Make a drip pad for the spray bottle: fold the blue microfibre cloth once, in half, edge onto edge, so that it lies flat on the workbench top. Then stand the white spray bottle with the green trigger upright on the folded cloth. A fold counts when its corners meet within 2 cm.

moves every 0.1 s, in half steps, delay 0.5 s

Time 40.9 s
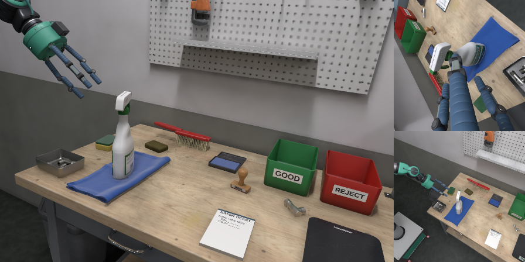C520 R419544448570571495458535416064e263428416

hold
hold
hold
hold
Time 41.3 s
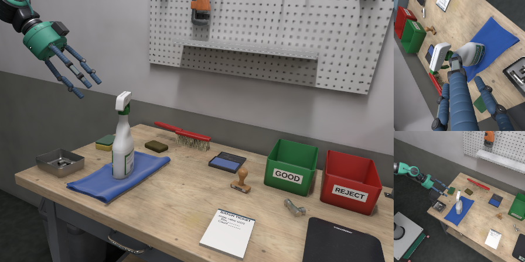C520 R419544448570571495458535416064e263428416

hold
hold
hold
hold
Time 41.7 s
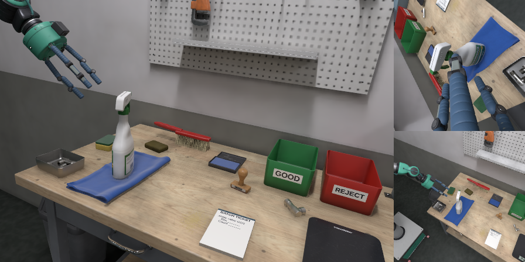C520 R419544448570571495458535416064e263428416

done
